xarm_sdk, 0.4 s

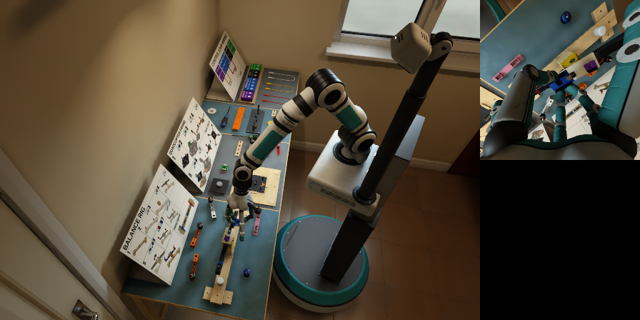R 341 461 193, -9 30 -95, 94 33 2, 23, tips 0 -19 145, 111 -36 130, 10 17 145, -10 17 145, -110 -36 130. Base. Camera -18 1058 1378, 33 -56 -76, -86 -52 1
arm.set_servo_cartesian([340.7, 461.0, 192.6, 179.1, -18.4, 109.9])
arm.set_gripper_position(123)
arm.move_thumb(0.0, -18.8, 144.8)
arm.move_index(110.8, -36.3, 129.7)
arm.move_middle(10.4, 17.0, 145.2)
arm.move_ring(-10.2, 16.8, 145.2)
arm.move_little(-109.8, -35.6, 130.5)
base.move(0.0, 0.0, 0.0)

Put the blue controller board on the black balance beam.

arm.set_servo_cartesian([362.5, 479.1, 180.3, 179.2, -20.0, 109.8])
arm.set_gripper_position(42)
arm.move_thumb(0.0, 5.9, 128.1)
arm.move_index(111.6, -36.7, 128.9)
arm.move_middle(-1.0, -3.1, 131.3)
arm.move_ring(0.7, -3.0, 132.2)
arm.move_little(-111.4, -36.2, 128.9)
